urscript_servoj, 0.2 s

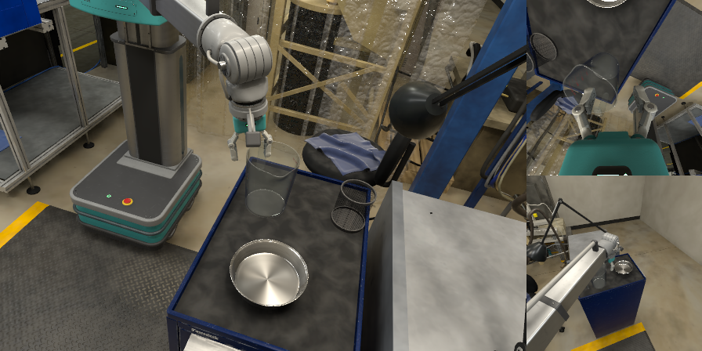R joints -47 239 239 8 -87 22, 687 728 186, -6 13 -99, 42 -89 -14, 53. Torso joints 789. Camera 1250 860 609, -76 -14 -63, -27 95 12
servoj([-0.8247, 0.239, 0.239, 0.1350, -1.5202, 0.3776])
rq_move(62)
set_torso([0.789])

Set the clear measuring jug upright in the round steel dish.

servoj([-0.8424, 0.232, 0.232, 0.1038, -1.5395, 0.2922])
